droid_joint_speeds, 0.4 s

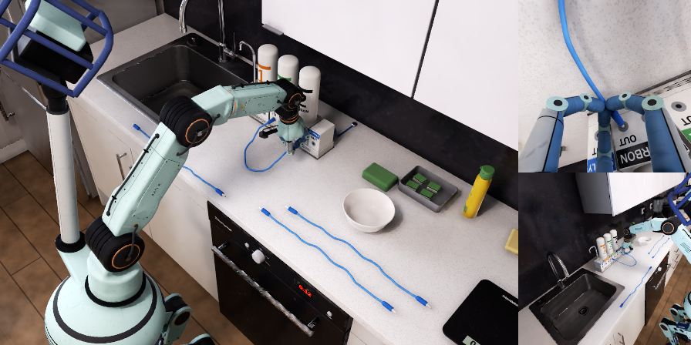R joints -5 26 72 2 59 -39, 607 60 956, 20 6 -98, 71 67 19, 3, tips 0 -9 133, 11 5 134, -8 4 133. Torso joints 160. Base. Camera -201 -886 2080, 41 58 -71, 81 -58 0

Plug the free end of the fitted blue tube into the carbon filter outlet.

[-0.01, -0.01, 0.02, -0.01, -0.02, 0.14, 1.00, 0.000, 0.000, 0.000, 0.000, 0.000, 0.000, 0.000, 0.000, 0.000, 0.000, 0.000, 0.000, 0.000]
